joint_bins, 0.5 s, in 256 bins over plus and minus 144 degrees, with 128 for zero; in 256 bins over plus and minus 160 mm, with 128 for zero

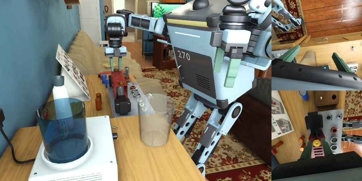R joints 129 57 -108 123 -84 82 162, 409 -253 188, 0 0 -100, -99 13 0, 33. L joints 128 79 -76 128 -68 111 -162, 326 364 332, 1 0 -100, 57 82 0, 110. Torso joints 449. Base. Camera 757 692 496, -41 -82 -40, -90 44 1

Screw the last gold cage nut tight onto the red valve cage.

128 128 128 128 128 128 77 76 129 128 128 128 128 128 128 255 127 128 128 128
